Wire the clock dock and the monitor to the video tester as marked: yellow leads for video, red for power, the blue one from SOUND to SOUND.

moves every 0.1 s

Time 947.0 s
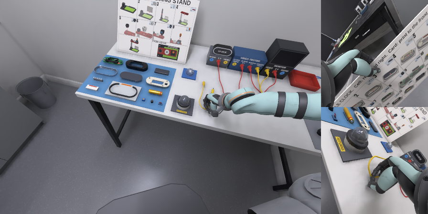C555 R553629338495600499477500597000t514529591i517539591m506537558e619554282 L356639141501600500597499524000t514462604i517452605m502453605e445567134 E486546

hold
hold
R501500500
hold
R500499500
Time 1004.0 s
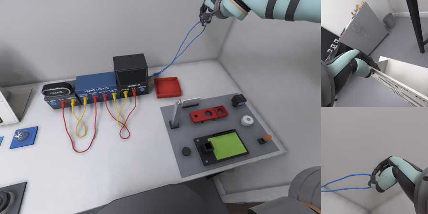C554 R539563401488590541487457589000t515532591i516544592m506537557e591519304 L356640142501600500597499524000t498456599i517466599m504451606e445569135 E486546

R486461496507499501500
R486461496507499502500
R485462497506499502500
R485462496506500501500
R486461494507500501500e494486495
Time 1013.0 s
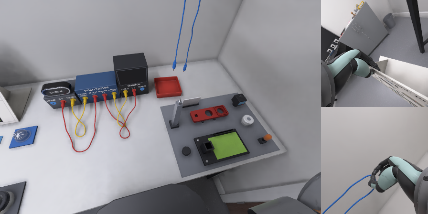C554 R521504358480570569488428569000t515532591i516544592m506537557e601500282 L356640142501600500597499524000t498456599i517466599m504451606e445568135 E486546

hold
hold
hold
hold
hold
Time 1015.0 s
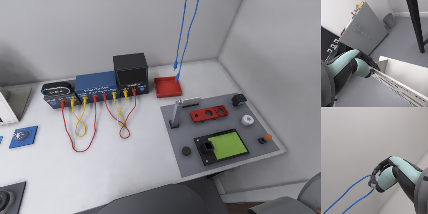C554 R521504358480570569488428569000t515532591i516544592m506537557e601500282 L356640142501600500597499524000t498456599i517466599m504451606e445568135 E486546

hold
hold
hold
hold
hold
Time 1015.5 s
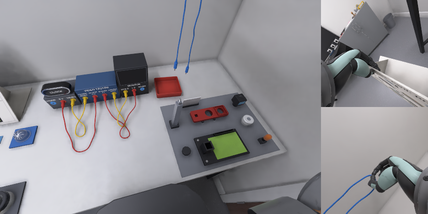C554 R521504358480570569488428569000t515532591i516544592m506537557e601500282 L356640142501600500597499524000t498456599i517466599m504451606e445568135 E486546

hold
B500506504
B499516511
B497527519
B496537527
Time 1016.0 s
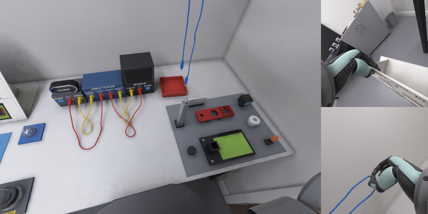C555 R521504358480570569489428569000t515532591i516544592m506537557e596500282 L355638141501600500597499524000t498456599i517466598m504451606e442568133 E486546

B495546533
B494553538
B493559543
B492563546
B492565547
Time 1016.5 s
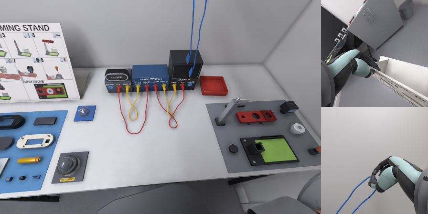C555 R521504358480570569488429569000t515532591i516544592m506537557e600500282 L356639141501600500597499524000t498456599i517466598m504451606e445568134 E486546

B492565546
B492563545
B493558542
B494552538
B495545532
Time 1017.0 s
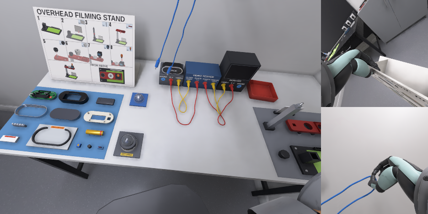C554 R521503358481570569488428569000t515532591i516544592m506537557e602500283 L356640142502600500597498524000t498456599i517466599m504451606e447568135 E486546

B496536525
B497525517
B499513510
hold
hold
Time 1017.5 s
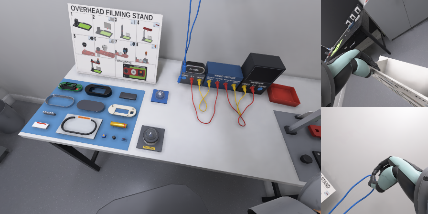C554 R522503358480570569488428569000t515532591i516544592m506537557e602500283 L357640142501600500597499524000t498456599i517466599m504451606e447568135 E486546

hold
hold
hold
hold
hold
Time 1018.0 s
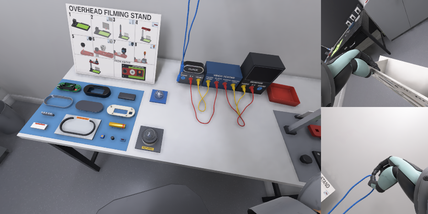C554 R521504358480570569488428569000t515532591i516544592m506537557e601500282 L356640142501600500597499524000t498456599i517466599m504451606e446568135 E486546

hold
hold
hold
hold
hold
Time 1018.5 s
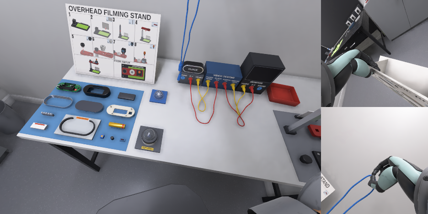C554 R521504358480570569488428569000t515532591i516544592m506537557e600500282 L356640142501600500597499524000t498456599i517466599m504451606e445568135 E486546

hold
hold
hold
hold
hold
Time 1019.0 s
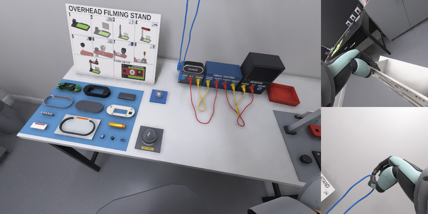C554 R521504358480570569488428569000t515532591i516544592m506537557e601500282 L356640142501600500597499524000t498456599i517466599m504451606e445568135 E486546

hold
hold
hold
hold
hold
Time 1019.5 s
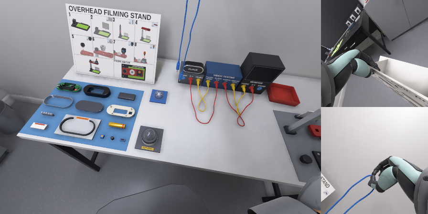C554 R521504358480570569488428569000t515532591i516544592m506537557e601500282 L356640142501600500597499524000t498456599i517466599m504451606e445568135 E486546

hold
hold
hold
hold
hold
hold
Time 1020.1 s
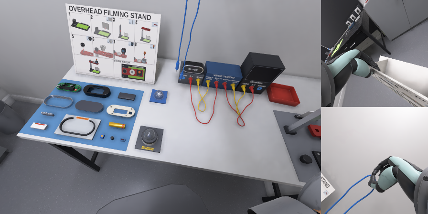C554 R521504358480570569488428569000t515532591i516544592m506537557e601500282 L356640142501600500597499524000t498456599i517466599m504451606e445568135 E486546

hold
hold
R500508497496505499500
R500518495491509497500
R499523494488511497500
R499525493487513497500
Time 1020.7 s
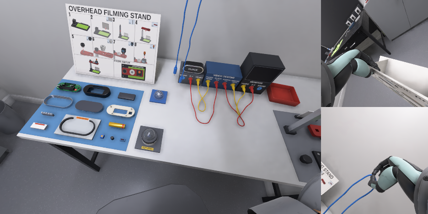C554 R521511356490577562494437577000t515532591i516544592m506537557e597497284 L356640142501600500597499524000t498456599i517466599m504451606e445568135 E486546

R500525492487514498500
R501526491487514498500
R501528490488515499500
R501528488490516500500
R502528486493517500500
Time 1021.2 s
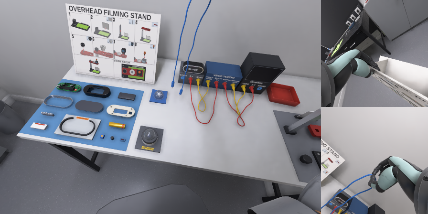C554 R521527350506589544517455588000t515532591i516544592m506537557e586491287 L356640142501600500597499524000t498456599i517466599m504451606e446568135 E486546

R501528483497518499500
R501527481500518499500
R501525479503518498500
R500523478505518497500
R499523479506518496500
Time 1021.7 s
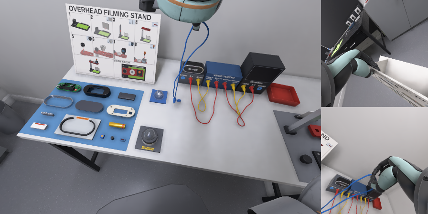C554 R522542340523588541544453576000t515532591i516544592m506537557e569486290 L356640142501600500597499524000t498456599i517466599m504451606e446568135 E486546

R499523479506517495500
R500523479505517495500
R502523480504518496500
R505523481503518497500
R508524482502518498500
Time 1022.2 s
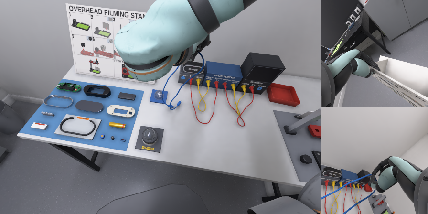C554 R523555329543581539562442553000t515532591i516544592m506537557e546486293 L356640142501600500597499524000t498456599i517466599m504451606e446568135 E486546

R512525483500519499500e477512509
R517525485498519502500e490514512
R520524487497518505500
R522524490496518507500
R524523491496517508500
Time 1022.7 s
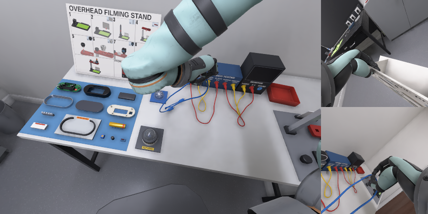C554 R532569320550585520579447530000t515532591i516544592m506537557e545495301 L356640142501600500597499524000t498456599i517466599m504451606e446568135 E486546

R525522491497517509500
R525522491498516509500
R525522491498516509500
R525522490499516508500
R526522491500515508500
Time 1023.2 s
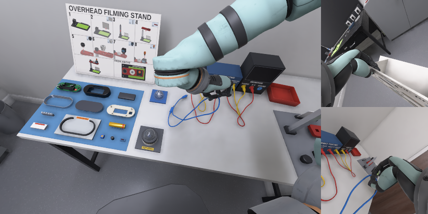C554 R543581315539592504591460508000t515532591i516544592m506537557e563507310 L356640142501600500597499524000t498456599i517466599m504451606e446568134 E486546

R527523492500513508500e541527504
R527523493500512507500
R526523494501512506500
R527524496502511506500
R527524497502510506500
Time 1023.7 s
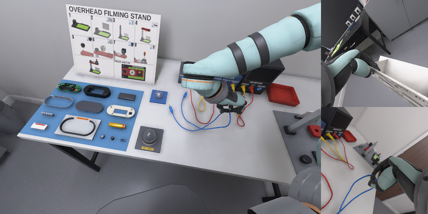C554 R558597311526597497595474482000t515532591i516543592m506537557e584521309 L356640142501600500597499524000t498456599i517466599m504451606e445569135 E486546

R526524496502510505500
R525523495502510505500
R526523495503510505500
R527524495503510505500
R527525496503510505500
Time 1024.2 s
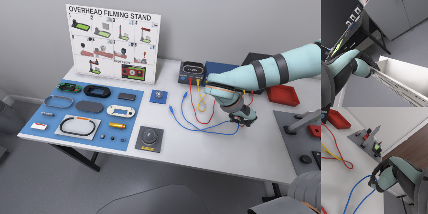C554 R572611309515599497592484463000t515532591i516543592m506537557e599530302 L356640142501600500597499524000t498456599i517466599m504451606e445569135 E486546

R526524496503510505500
R526524496504510505500
R526525495504509505500
R524524495504509504500
R521520495503509504500
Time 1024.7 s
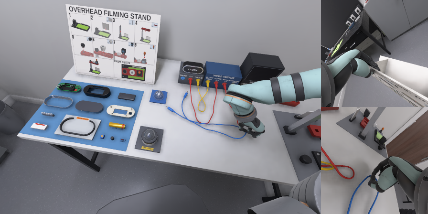C554 R586625307506600501584495446000t515532591i516543592m506537557e610536293 L356640142501600500597499524000t498456599i517466599m504451606e445569135 E486546

R518516496503507503500
R513512498503505502500
R507506499
R503501499500501501500
hold
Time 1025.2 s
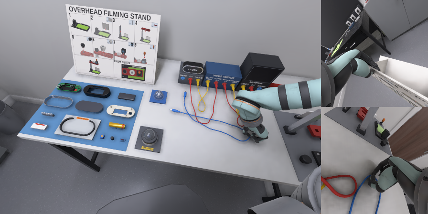C554 R592631306503600504579500439000t515532591i516543592m506537557e613537289 L356640142501600500597499524000t498456599i517466599m504451606e445569135 E486546

hold
hold
hold
R499499500
R498499501
hold
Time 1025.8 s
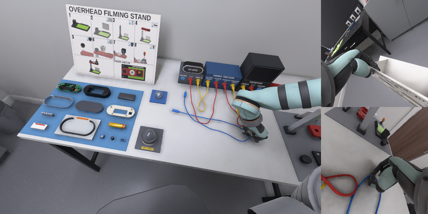C554 R591631306503600503579500439000t515532591i516543592m506537557e613537290 L356640142501600500597499524000t498456599i517466599m504451606e445569135 E486546

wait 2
Rt500502499i500498499
Rt500497500i499504500m500500502
Rt499492501i498511500m500500505
Rt500491500i498512500
Rm500500504
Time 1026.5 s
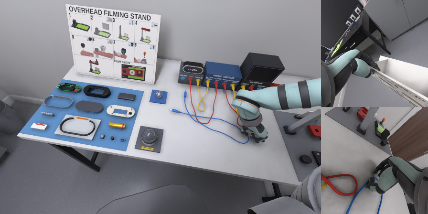C554 R591631306503600503579500439006t514526591i515552592m506536561e613537290 L356640142501600500597499524000t498456599i517466599m504451606e445569135 E486546

hold
hold
hold
R498495501
R496488503501499500500
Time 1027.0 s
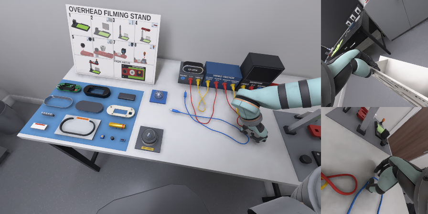C554 R591630307503600504579500439011t515523591i514556592m506536563e613537290 L356640142501600500597499524000t498456599i517466599m504451606e445569135 E486546

R489486508501498500500
R481488515501497499500
R473490523501495499500
R466491529501494499500
R462492531501493499500
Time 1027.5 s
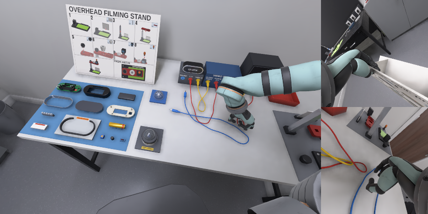C554 R577625318504600506584500446011t515523591i514556592m506536563e606537298 L356640142501600500597499524000t498456599i517466599m504451606e445569135 E486546

R460493531502493499500
R461493531502493499500
R462493531502493499500
R462492531502492499500
R462492531502492500500
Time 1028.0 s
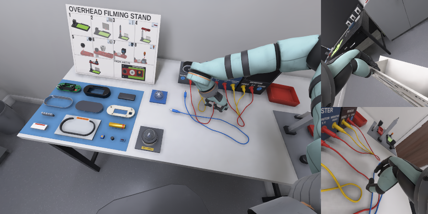C554 R556621335505599509591499458011t515523591i514556592m506536563e587538312 L356640142501600500597499524000t498456599i517466599m504451606e445569135 E486546

R462493530503493500500
R462494530503493500500
R462496530502493500500
R463498530503492499500
R470503526503492499500
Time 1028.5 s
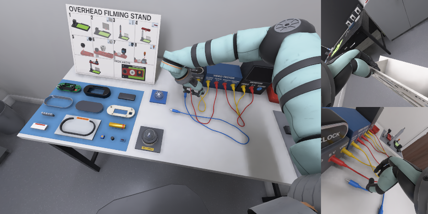C554 R535620352505599513596499471011t515523591i514556592m506536563e565540319 L356640142501600500597499524000t498456599i517466599m504451606e446569134 E486546

R480512518503493500500
R491514509502495501500
R498507503
hold
R502499499
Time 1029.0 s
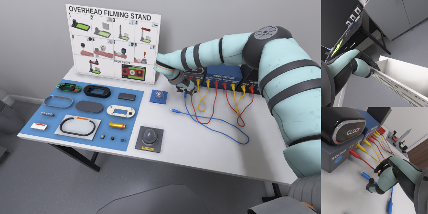C554 R530624356504599515597500476011t515523591i514556592m506536563e557544321 L356640142501600500597499524000t498456599i517466599m504451606e446569134 E486546

hold
hold
hold
R502499499
R503499499
hold
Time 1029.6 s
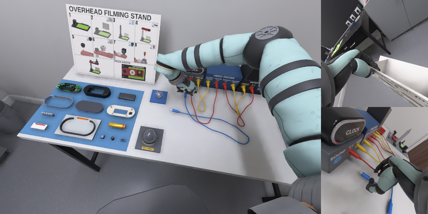C554 R531624356504599515597500476011t515523591i514556592m506536563e558544320 L356640142501600500597499524000t498456599i517466599m504451606e446569134 E486546

hold
hold
R503505502500497500500
R504512504501494500500
R504513502501495500500
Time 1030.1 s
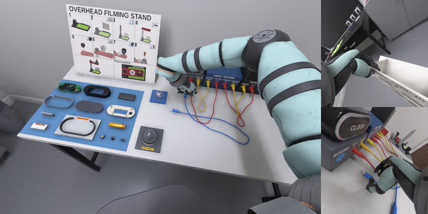C554 R531627357503599516598500481011t515523591i514556592m506536563e558546321 L356640142501600500597499524000t498456599i517466599m504451606e446569135 E486546

R503511500500497500500
R502509500
R501507500
Re502507500
Ri500501500
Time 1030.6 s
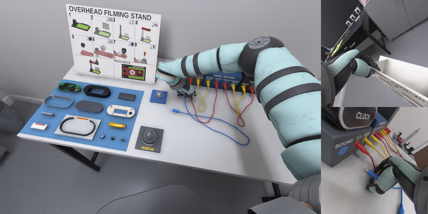C554 R532632358503599516599499483011t515523590i514556591m506536563e558549320 L356640142501600500597499524000t498456599i517466599m504451606e446568134 E486546

hold
hold
Rt500505500i500496500
hold
Ri500496500
Ri501496500
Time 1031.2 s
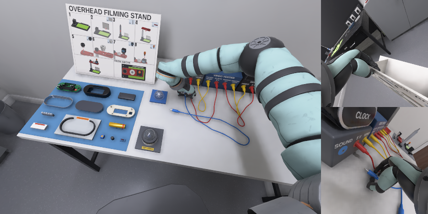C554 R532632358503599516599499483005t515527590i515553591m506536563e558550320 L356640142501600500597499524000t498456599i517466599m504451606e446568134 E486546

Ri501496501
Rt500501500i501496501
R501499500t500499500i499500500
Rt500501499i500497498m500500499
Rt501504498i501494497m500500498
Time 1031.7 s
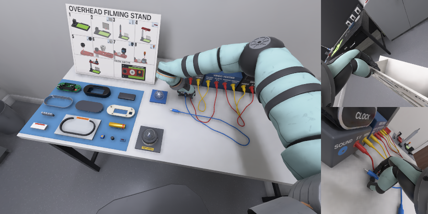C554 R532632358503599516599499483003t515527590i515550592m506536562e558550321 L356640142501600500597499524000t498456599i517466599m504451606e446568135 E486546

Rt501506497i502493497m500500497
Ri501494498
Rm500500497
Rt500506498
Ri501494497m500500497
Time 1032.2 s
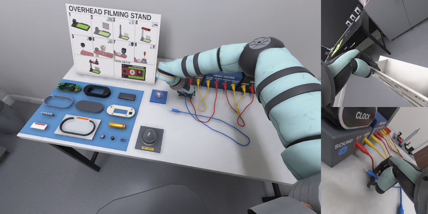C554 R532632358503599516599499483002t515528590i516548591m506537559e558550321 L356640142501600500597499524000t498456599i517466599m504451606e446568134 E486546

R501500499
hold
R501499499m500500497
hold
hold
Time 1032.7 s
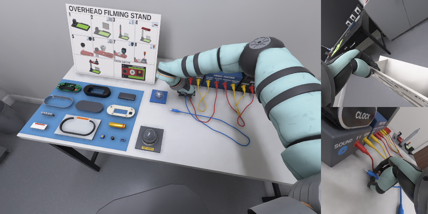C554 R532632358503599516599499483001t514528590i516548591m506537555e558550320 L356640142501600500597499524000t498456599i517466599m504451606e446568134 E486546

R501494500
R501488500m500501499
R501482500
R500479499500500499500
R497473500500500498500
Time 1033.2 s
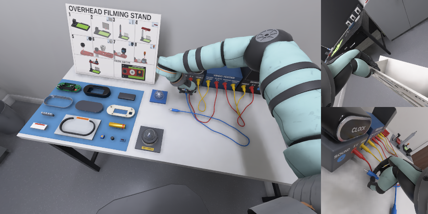C554 R532627358503599516599499483002t514528590i516548591m506537553e559545320 L356640141501600500597499524000t498456599i517466599m504451606e446568134 E486546

R495472503499500497500
R491486511499500495500
R489503518499500494500
R493511519499500495500
R499511516
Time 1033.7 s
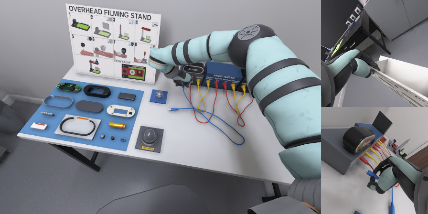C554 R528621364512598514598490483002t514528590i516548591m506538553e548545320 L356640141501600500597499524000t498456599i517466599m504451606e446568134 E486546

R502506509
hold
R502499500
hold
Lt517480490i500502499
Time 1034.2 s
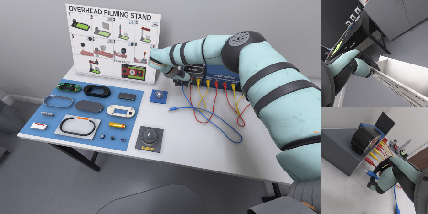C554 R528623367512598514598490484002t514528590i516548591m506538553e546547320 L356640141501600500597499524000t498456599i517466599m504451606e446568134 E486546

Lt517482492i500501500m500512495
Lt517483493i500500501m500511495
R501499499 Lt516484493
Lt516484494
Lt516485494
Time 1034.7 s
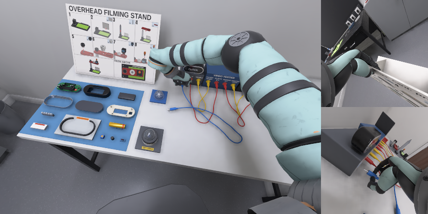C554 R528623367512598514598490484002t514528590i516548591m506538553e546547320 L356640141501600500597499524000t498456599i517465600m504450606e446568134 E486546

Lm500511495
Li500501499
hold
L502497499
L502497498
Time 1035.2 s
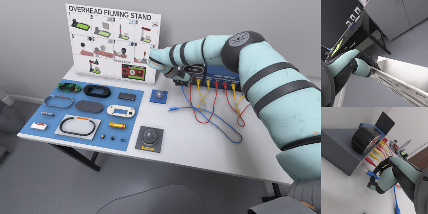C554 R528623367512598514598490484002t514528590i516548591m506538553e546547320 L356640141501600500597499524000t498456599i517465600m504450606e446568134 E486546

hold
hold
hold
R501499502499505500500
R502499505497511500500
